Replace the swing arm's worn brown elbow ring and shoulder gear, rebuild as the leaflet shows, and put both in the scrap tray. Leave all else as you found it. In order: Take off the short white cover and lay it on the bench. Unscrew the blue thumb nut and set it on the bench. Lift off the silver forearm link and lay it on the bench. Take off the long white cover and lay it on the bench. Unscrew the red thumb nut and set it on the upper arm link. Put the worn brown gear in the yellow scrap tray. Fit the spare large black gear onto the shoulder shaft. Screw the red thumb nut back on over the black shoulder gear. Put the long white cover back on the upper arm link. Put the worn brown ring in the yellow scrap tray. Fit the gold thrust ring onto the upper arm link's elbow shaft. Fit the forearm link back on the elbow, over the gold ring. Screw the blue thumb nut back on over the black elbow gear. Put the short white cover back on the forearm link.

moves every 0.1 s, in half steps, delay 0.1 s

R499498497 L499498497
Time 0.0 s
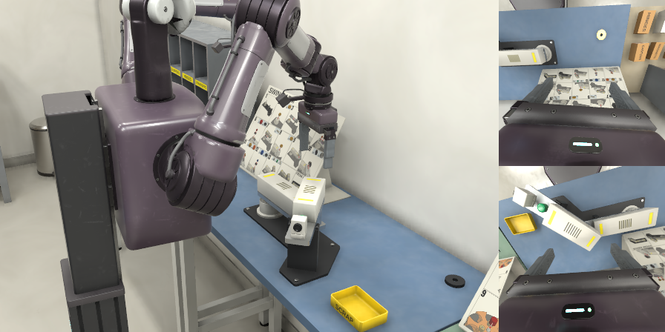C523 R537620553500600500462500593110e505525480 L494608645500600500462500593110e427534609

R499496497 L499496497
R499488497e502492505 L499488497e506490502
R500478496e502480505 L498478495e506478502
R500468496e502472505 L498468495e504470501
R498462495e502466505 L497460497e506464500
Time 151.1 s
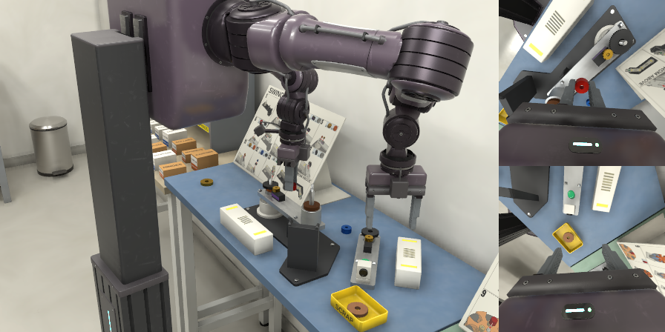C523 R571635497500600500600500496077e558534431 L525649577500600500533500595025e481553628

L473488543500466500500e464492527
L473504543500466500500
L471510543500464500500
L471508543500464500500
L473508543500464500500
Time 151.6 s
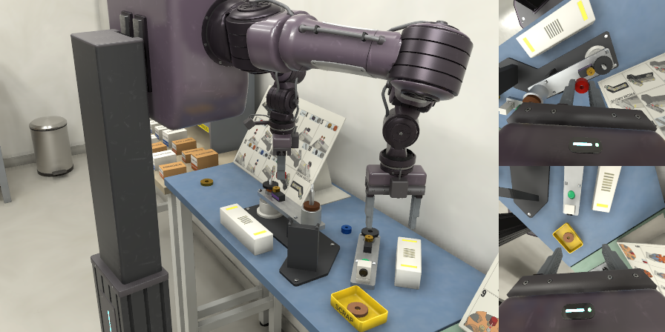C523 R571635497500600500600500496077e558534431 L518648590500600500496500600025e468551637

L474508542500466500500
L475508538500470500500
L480506531501474498500
L486504520501482498500
L491502512500492500500
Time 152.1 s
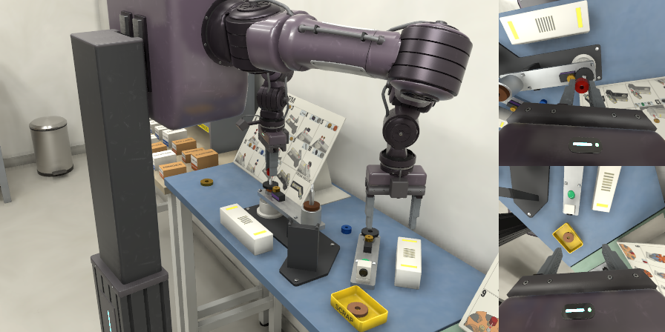C523 R571635497500600500600500496077e558534431 L513650599500600501471500596025e460552641

hold
L497498501500498500500
hold
hold
L496510500
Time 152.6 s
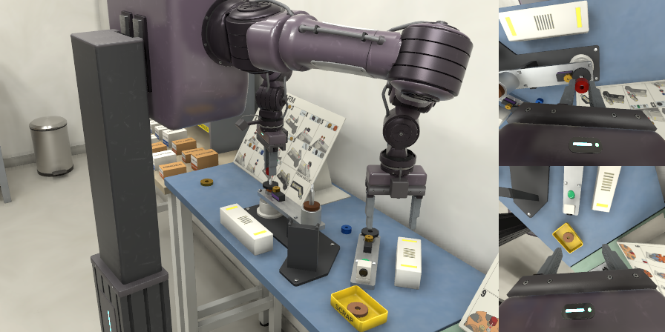C523 R571635497500600500600500496077e558534431 L512650600500600500468500595025e458552641

L496522500
L496522499
L498518499
L498516499e508502496
L496516500
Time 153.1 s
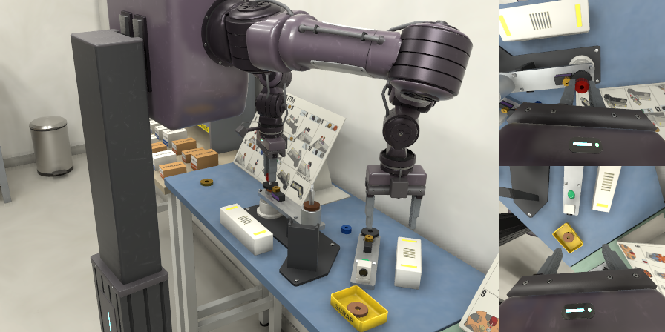C523 R571635497500600500600500496077e558534431 L512656600500600500468500595025e459554640

L496510500
hold
R496498500
hold
L496502500500508500500
L496502500500546500500
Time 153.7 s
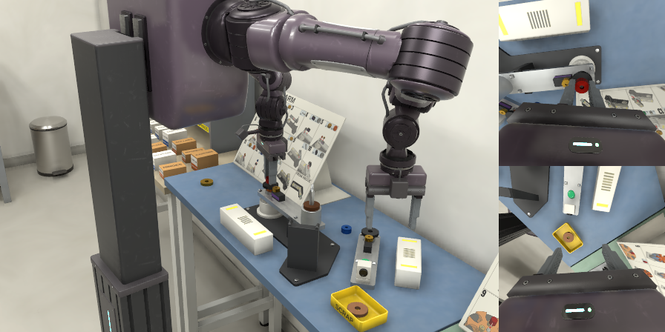C523 R571635497500600500600500496077e558534431 L512657600500600500469500595025e459554640

L496502500500586500500
L496502500500604500500e520478499
L496502500500608500500
L494502500500608500500
L494502500500606500500e521478495
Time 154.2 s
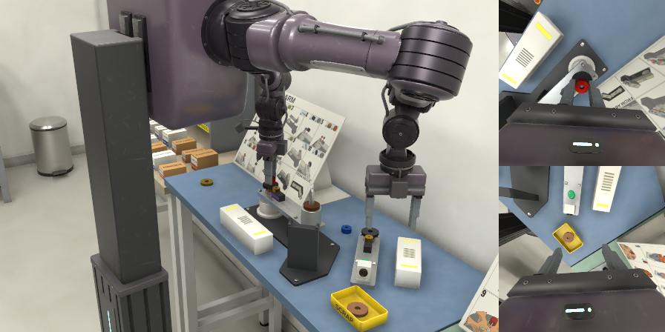C523 R571635497500600500600500496077e558534431 L512657600501600500542500591025e462550640

L494502500499606502500
L494502498499608502500
L494502498500608500500e526472493
L494502498500608500500
L492502497502608501500e512490496
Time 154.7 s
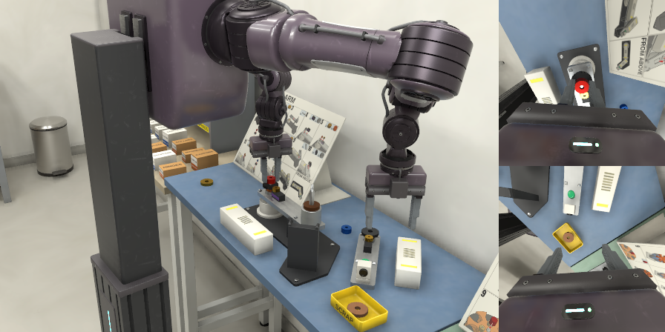C523 R571635497500600500600500496077e558534431 L512657600501600500600499502025e468541639

L492502499500608500500e506502496
L492502499499606502500e503502499
L492502499499606502500e500504500
L492502499499608502500e503502499
L492502499500608500500e501506498
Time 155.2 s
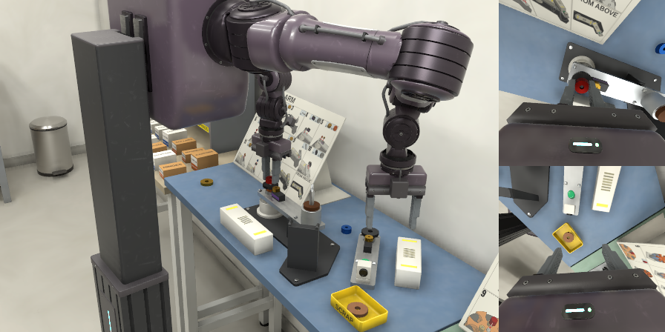C523 R571635497500600500600500496077e558534431 L513657600501600500562500422025e468541639

Re501506503 L492502499500608500500e506500496
L492502499501608503500e505504498
L491502501501606503500e503504499
L491502501500606500500e503502497
L491502501499608502500e500504500
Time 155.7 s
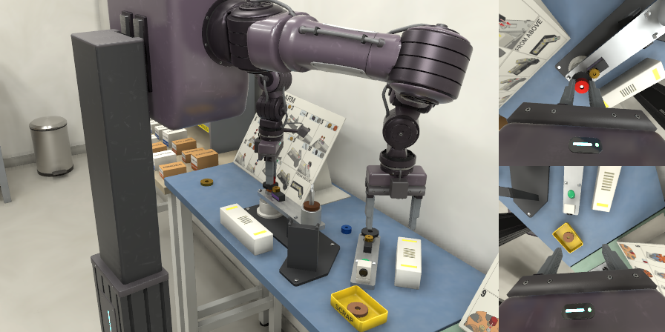C523 R571635497500600500600500496077e558534431 L513657600501600500456500410025e468541639

L491502501501608503500e502500501
L491502501500606500500e506502496
L491502501500606500500e505496498
L493502502502608501500e515490493
L493502502502600501513
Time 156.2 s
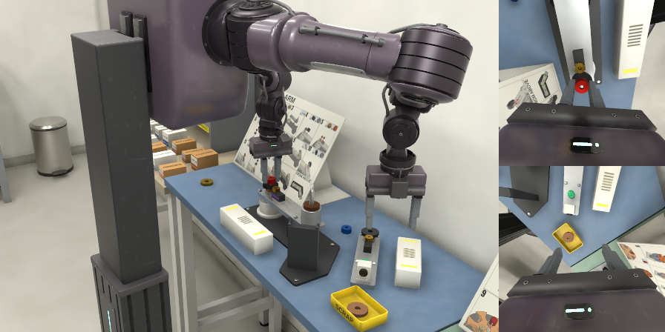C523 R571635497500600500600500496077e558534431 L513657600501600500402501481025e469541639

L493502502502562501500
hold
L493502502500504500500
L497498501
hold
